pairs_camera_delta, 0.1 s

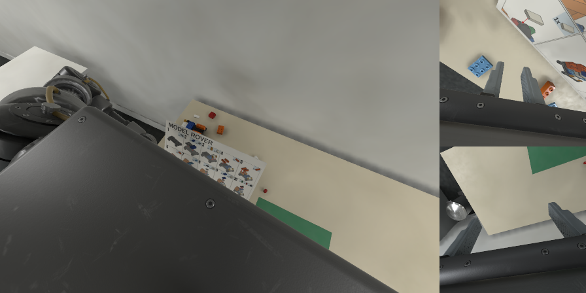R 568 183 222, 0 47 88, -85 -47 25, 110. L -229 169 772, 0 47 88, 100 -5 3, 29. Base. Head 32 62. Camera 831, 0 -47 -88

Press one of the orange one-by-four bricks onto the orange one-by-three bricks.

R: position x=+0 y=+0 z=+0 rotation rx=+0.0 ry=-0.1 rz=+0.0 | L: position x=+53 y=+35 z=-8 rotation rx=+0.0 ry=+3.5 rz=+6.6 | base forward=+0 left=+0 turn_left=+0.0
